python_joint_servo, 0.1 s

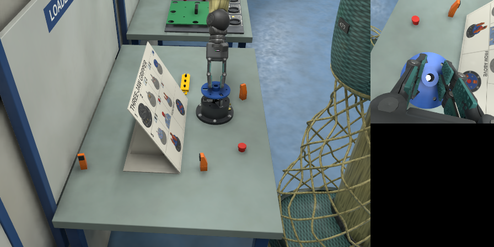R joints 123 43 13 129 32 -1 40, 533 -193 145, 11 57 -81, 98 -20 0, 31. Torso joints 830. Base. Camera 821 990 944, -11 -77 -63, -99 15 0
arm.servo_j([2.142, 0.756, 0.219, 2.246, 0.561, -0.024, 0.706])
arm.gripper.move(0.031)
torso.move(0.830)
base.move(0.000, 0.000, 0.000)

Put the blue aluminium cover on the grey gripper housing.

arm.servo_j([2.129, 0.763, 0.224, 2.242, 0.557, -0.020, 0.702])
arm.gripper.move(0.000)
